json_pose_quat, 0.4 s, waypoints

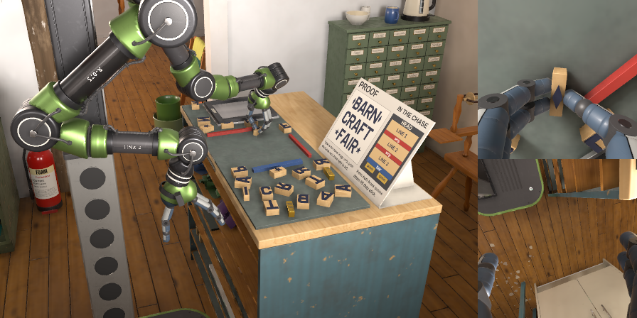R 108 -225 96, 27 -3 -96, 96 -11 27, 126, tips 0 -75 146, 12 74 147, -12 74 147. L 522 435 34, 0 0 -100, -65 76 0, 9, tips 0 14 144, 12 -13 146, -12 -13 146. Base. Camera -111 -1318 876, 27 84 -47, 95 -30 -1
{"right": {"position": [0.108, -0.225, 0.096], "rotation": [0.102, 0.740, 0.658, 0.090], "gripper": 0.126, "thumb": [0.000, -0.075, 0.146], "index": [0.012, 0.074, 0.147], "middle": [-0.012, 0.074, 0.147]}, "left": {"position": [0.522, 0.435, 0.034], "rotation": [0.002, 0.344, -0.939, 0.001], "gripper": 0.009, "thumb": [0.000, 0.014, 0.144], "index": [0.012, -0.013, 0.146], "middle": [-0.012, -0.013, 0.146]}, "base": [0.000, 0.000, 0.000]}

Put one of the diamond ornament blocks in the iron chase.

{"left": {"position": [0.522, 0.437, 0.067], "rotation": [0.003, 0.342, -0.940, 0.001], "gripper": 0.000, "thumb": [0.000, 0.005, 0.141], "index": [0.012, -0.005, 0.144], "middle": [-0.012, -0.005, 0.144]}}
